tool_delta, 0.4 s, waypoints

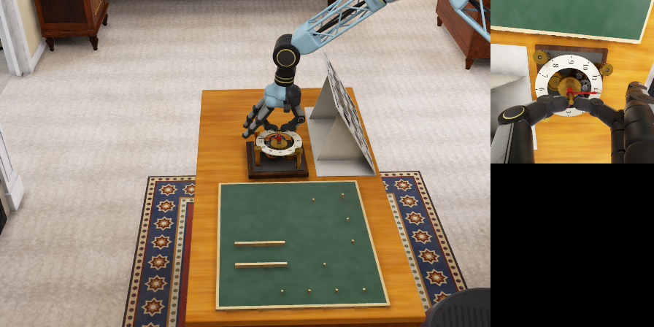R 97 1077 1583, -7 100 0, -100 -7 -4, 8, tips 0 -18 158, 30 106 171, 0 13 160, -30 101 173. Camera 1205, -1 61 79, 100 1 0

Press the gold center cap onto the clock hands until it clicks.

R501499503500500500492t500503499i500505496m500495498r500500500
